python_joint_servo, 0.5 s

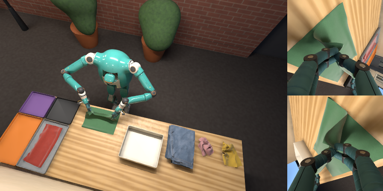R joints 43 61 -46 121 -131 53 28, 480 -138 897, 53 44 -73, -57 -46 -69, 0, tips 0 -5 145, 12 6 145, -12 4 146. L joints 41 57 -42 120 -132 57 25, 482 131 896, 53 -44 -73, 56 -46 69, 0, tips 0 5 145, 12 -1 145, -12 -4 147. Torso joints 486. Base. Camera 1027 499 2483, -48 -6 -87, -23 97 5
right.servo_j([0.755, 1.060, -0.809, 2.107, -2.290, 0.928, 0.485])
right.gripper.move(0.000)
right.move_thumb(0.000, -0.005, 0.145)
right.move_index(0.012, 0.006, 0.145)
right.move_middle(-0.012, 0.004, 0.146)
left.servo_j([0.711, 0.992, -0.737, 2.095, -2.302, 0.991, 0.432])
left.gripper.move(0.000)
left.move_thumb(0.000, 0.005, 0.145)
left.move_index(0.012, -0.001, 0.145)
left.move_middle(-0.012, -0.004, 0.147)
torso.move(0.486)
base.move(0.000, 0.000, 0.000)

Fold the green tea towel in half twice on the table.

right.servo_j([0.876, 1.044, -0.748, 1.903, -1.992, 0.860, 0.367])
right.move_thumb(0.000, 0.019, 0.129)
right.move_index(0.012, -0.012, 0.136)
right.move_middle(-0.012, -0.016, 0.135)
left.servo_j([0.822, 0.975, -0.659, 1.906, -2.029, 0.935, 0.338])
left.move_thumb(0.000, -0.019, 0.130)
left.move_index(0.012, 0.016, 0.135)
left.move_middle(-0.012, 0.018, 0.135)
